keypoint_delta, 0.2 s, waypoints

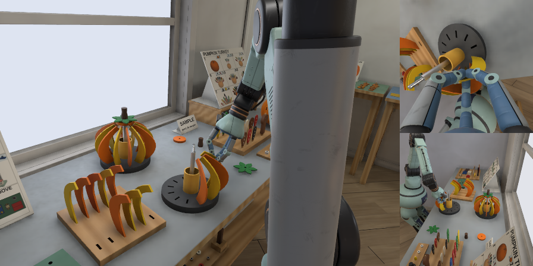R 84 440 821, -38 90 -22, 92 34 -19, 1, tips 0 -8 146, 6 2 145, -10 5 147. Base. Camera 564, 3 40 92, 100 -8 0

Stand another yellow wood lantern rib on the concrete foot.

R500500500503501499495498500t500502499i497499498m504497498 B500500500
